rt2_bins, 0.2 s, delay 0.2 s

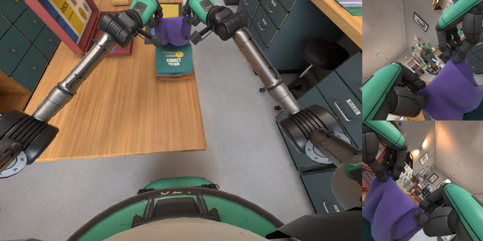R 714 -77 187, 65 22 -73, 61 41 68, 0, tips 24 49 120, 22 63 127, 5 54 125, -12 50 121, -28 52 109. L 709 41 186, 66 -20 -72, -62 40 -68, 0, tips 17 -47 121, 21 -63 127, 3 -58 126, -13 -50 121, -27 -52 109. Base. Head -4 54. Camera 133 -5 477, 46 -4 -89, -7 -100 1

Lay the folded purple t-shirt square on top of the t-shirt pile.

0 123 129 128 128 128 130 255 128 128 128 128 128 128 128 128 128 128 128 128 128 128 128 123 128 127 128 128 128 255 128 128 128 128 128 128 128 128 128 128 128 128 128 128 128 128 128 128 128 128
